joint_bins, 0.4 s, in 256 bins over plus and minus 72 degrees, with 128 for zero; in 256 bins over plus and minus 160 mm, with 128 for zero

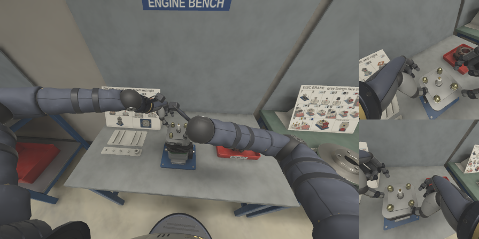R joints 65 21 -72 125 30 -114 122, 468 -9 291, 20 33 -92, 84 -54 -2, 36, tips 15 12 124, 15 82 125, 7 43 74, -10 40 66, -21 39 59. L joints 102 49 -111 116 65 -39 78, 530 88 295, -7 -40 -91, -98 19 0, 36, tips 15 -12 124, 15 -82 126, 6 -43 74, -10 -40 66, -21 -39 60. Torso joints 757. Base. Head 5 46. Camera 131 8 709, 70 6 -72, 8 -100 0

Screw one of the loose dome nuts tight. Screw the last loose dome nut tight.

138 166 137 129 168 160 93 103 128 128 128 128 128 128 128 128 128 128 128 128 128 128 128 139 153 126 137 143 123 111 106 128 128 128 128 128 128 128 128 128 128 128 128 128 128 128 129 128 128 128 128 128
